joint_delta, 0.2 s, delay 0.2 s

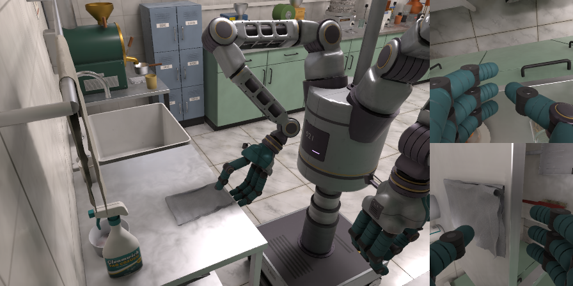R joints 3 79 15 134 22 -85 150, 569 0 878, 74 0 -68, -68 0 -74, 91, tips 0 -61 232, 37 59 235, 0 58 235, -37 59 235. L joints 57 23 16 125 -51 28 -8, 396 542 1005, 0 0 -100, -99 17 0, 10, tips 0 21 232, 37 -17 235, 0 -17 234, -37 -18 234. Torso joints 256. Camera 1034 856 1695, -36 -78 -52, -91 42 0

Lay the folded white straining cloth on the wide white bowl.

R502524488478486497502501t500500500i500500500m500501500r500500500 L500501500499500500500501t500499500i500499501m500500500r500500500 T501
